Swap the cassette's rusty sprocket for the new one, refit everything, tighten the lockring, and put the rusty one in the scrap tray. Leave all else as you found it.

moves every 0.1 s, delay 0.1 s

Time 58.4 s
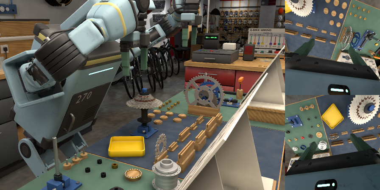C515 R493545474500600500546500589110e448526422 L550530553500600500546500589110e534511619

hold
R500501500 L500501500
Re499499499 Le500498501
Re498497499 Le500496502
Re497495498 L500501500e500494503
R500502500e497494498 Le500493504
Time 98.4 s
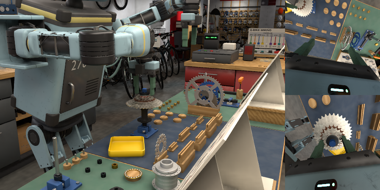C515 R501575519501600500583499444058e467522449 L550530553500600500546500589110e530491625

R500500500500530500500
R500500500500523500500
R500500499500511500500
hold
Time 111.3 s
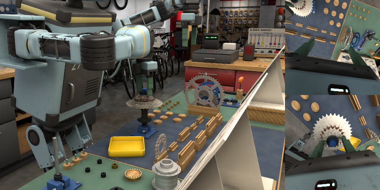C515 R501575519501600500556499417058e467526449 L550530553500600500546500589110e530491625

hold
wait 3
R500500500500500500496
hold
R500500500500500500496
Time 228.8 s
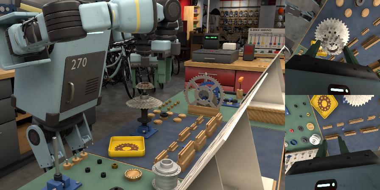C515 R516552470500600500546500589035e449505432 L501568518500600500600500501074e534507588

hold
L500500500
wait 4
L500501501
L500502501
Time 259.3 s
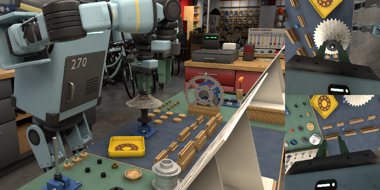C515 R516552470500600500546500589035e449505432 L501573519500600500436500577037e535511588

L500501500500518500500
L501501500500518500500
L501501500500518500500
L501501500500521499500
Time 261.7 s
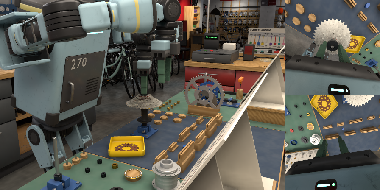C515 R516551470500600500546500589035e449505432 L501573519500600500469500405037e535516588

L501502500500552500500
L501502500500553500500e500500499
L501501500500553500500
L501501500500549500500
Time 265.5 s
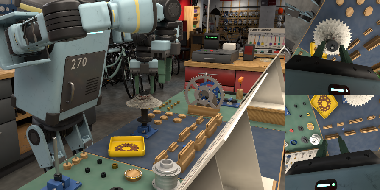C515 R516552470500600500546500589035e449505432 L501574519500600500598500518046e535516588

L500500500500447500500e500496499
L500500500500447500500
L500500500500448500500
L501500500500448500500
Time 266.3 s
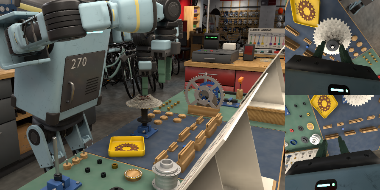C515 R516552470500600500546500589035e449504432 L501574519500600500488500599046e535514588

L500500500500451500500e500496500
L500500500500470500500
L500500500500490500500
hold
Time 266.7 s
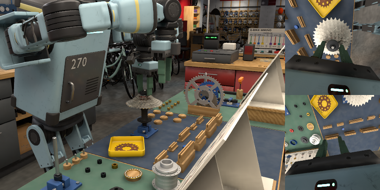C515 R516552470500600500546500589035e449505432 L501575519500600500436500577046e535514588

hold
L500500500500500500460
L500500501500500500460
L500500501500500500460
L500500500
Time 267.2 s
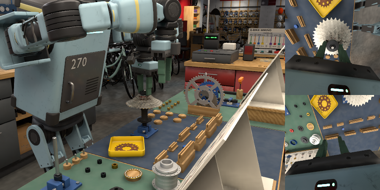C515 R516552470500600500546500589035e449505432 L501575519500600500436500577037e535514588

L500500500500512500500
L500500500500534500500
L500500500500548500500
L500499500500551500500e501500501
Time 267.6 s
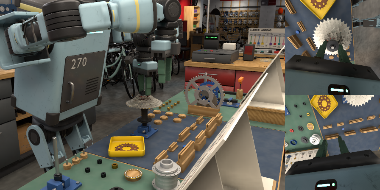C515 R516552470500600500546500589035e449505432 L501575519500600500456500590037e535514588

L500499501500552500500
L500500501500553500500
L500500501500553500500
L500500501500552500500e500500501
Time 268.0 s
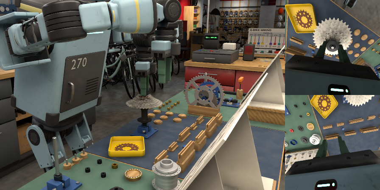C515 R516552470500600500546500589035e449505432 L501575519500600500543500590037e535516588

L500500502500552500500
L500500502500553501500
L500500502500553501500e500501501
L500500502500552500500
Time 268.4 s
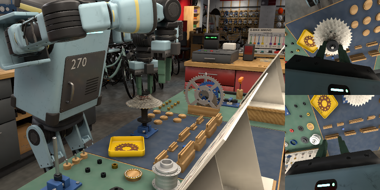C515 R516552470500600500546500589035e449505432 L501575518500600500591500541037e535516588

L501500502500552500500
L501500503501552500500
L501500503501552500500e500499501
L501500502501552500500
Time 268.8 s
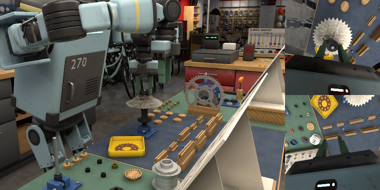C515 R516552470500600500546500589035e449505432 L501575518500600499593500463037e535517588

L502500502501553500500
L502500502501553500500
L502500502500552499500e501499501
L502500502500552499500
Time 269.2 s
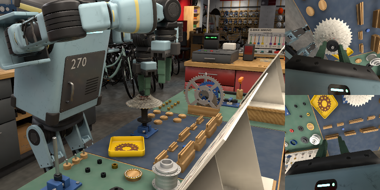C515 R516552470500600500546500589035e449505432 L500575519500600500537500407037e535518588

L502500502501552499500
L502500502500552499500
L502500501500552499500e500499501
L502500501500552499500
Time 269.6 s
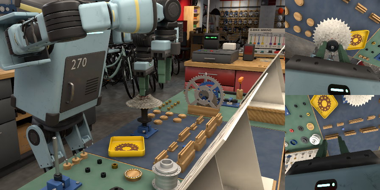C515 R516552470500600500546500589035e449505432 L500575519500600500460499408037e535518588

L502500501500552500500
L502500501500553500500e500499501
L501500501500540499500
L501500501500518500500
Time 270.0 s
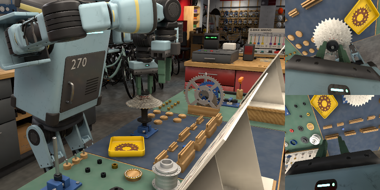C515 R516552470500600500546500589035e449505432 L500575519500600500406500466037e535518588

L501500501500505500500
hold
hold
L501500501500499500514
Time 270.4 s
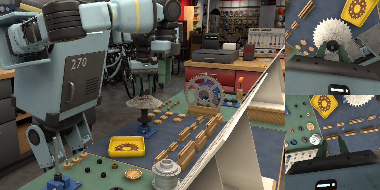C515 R516552470500600500546500589035e449505432 L501575519500600500402500482037e535518588

L501500501500499500509
hold
hold
L500500499500488500500
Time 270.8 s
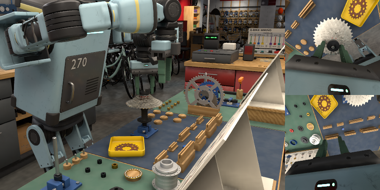C515 R516552470500600500546500589035e449505432 L501575520500600500402500482046e535518589

L500500499500467500500
L500500500500452500500
L500500500500448500500e500497499
L500500500500448500500
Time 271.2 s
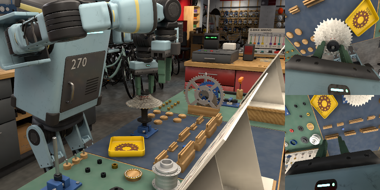C515 R516552470500600500546500589035e449505432 L501575519500600500419500442046e535519588

L500500500500448500500
L501500500501448500500
L500500500501448500500e499497499
L500500500500448500500
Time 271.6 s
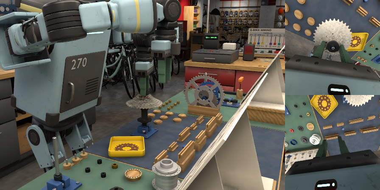C515 R516552470500600500546500589035e449505432 L501575519500600500485500401046e535518588

L500500499500448500500
L500501500500447500500
L500500499500448500500e500496499
L500500499500448500500
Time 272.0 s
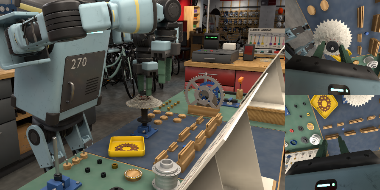C515 R516552470500600500546500589035e449505432 L501575519500600500561500421046e535518588

L500499500500448500500
L499499500500447500500
L500500500500448500500e500497500
L500500500500448500500
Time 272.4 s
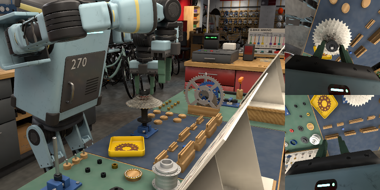C515 R516552470500600500546500589035e449505432 L501575519500600500599500489046e535517588

L500499500500448500500
L499499501500448500500
L500500501500448500500e500496501
L501500500500448500500
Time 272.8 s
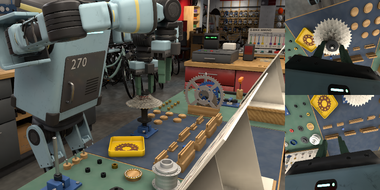C515 R516552470500600500546500589035e449505432 L501575519500600500577500564046e535516588

L501500500500448500500
L500501500500448500500
L500500500499447500500e500497501
L500500500499448500500
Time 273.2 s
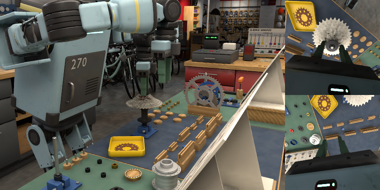C515 R516552470500600500546500589035e449505432 L501575519500600500498500600046e535515588

L500499500500448500500
L500500499500460500500
L500500499500480500500
hold
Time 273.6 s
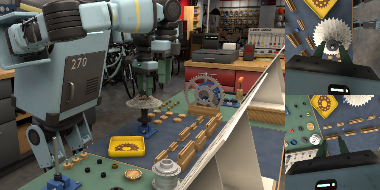C515 R516552470500600500546500589035e449505432 L501575519500600500437500578046e535515588

hold
L500500500500501500460
L500500500500501500460e500496500
L500500500500500500460
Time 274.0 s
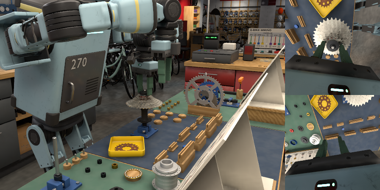C515 R516552470500600500546500589035e449505432 L501575519500600500436500577044e535515588

L500500500500500500490
L500500500500504500490
L500500500500522500490
L500500500500542500500
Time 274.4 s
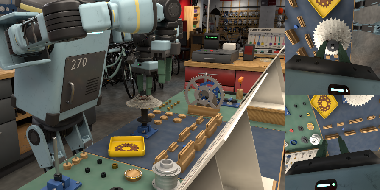C515 R516552470500600500546500589035e449505432 L501575519500600500438500579037e535514588

L500501500500551500500
L500501501500552500500e500501501
L500501501500552500500
L499501501500552500500
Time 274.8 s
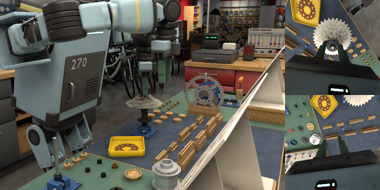C515 R516552470500600500546500589035e449505432 L501575519500600500504500600037e535515588

L499501501500552500500e500501500
L499501501500553500500
L499501501500553500500
L500501502500552500500
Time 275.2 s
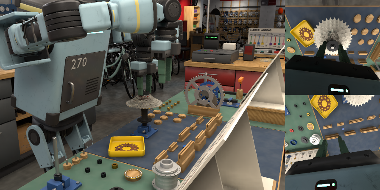C515 R516552470500600500546500589035e449505432 L501575518500600500581500558037e535516588

L500501502501552500500e500500501
L500502502501553500500
L500502502501552500500
L501502502501552500500
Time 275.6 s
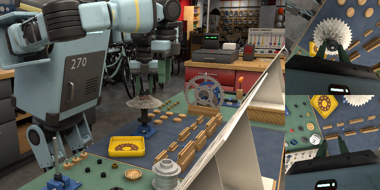C515 R516552470500600500546500589035e449505432 L501575518500600499600500492037e535517588

L501502503501553500500e501500501
L501502503501552500500
L502501502501552500500
L502502502500553499500e500500501
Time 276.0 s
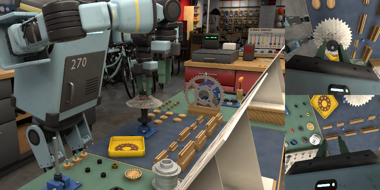C515 R516552470500600500546500589035e449505432 L500575518500600500564500423037e535517588

L502502502500552499500
L502502502501552499500
L502501502500552499500
L502501501500552499500e500499501
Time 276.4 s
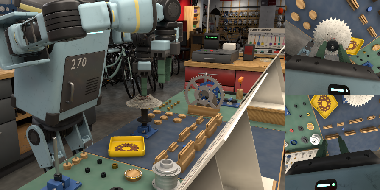C515 R516552470500600500546500589035e449505432 L500575519500600500479500402037e535518588

L502501501500552499500
L502501501500552500500
L502501501500552500500
L501501501500548499500e500499500
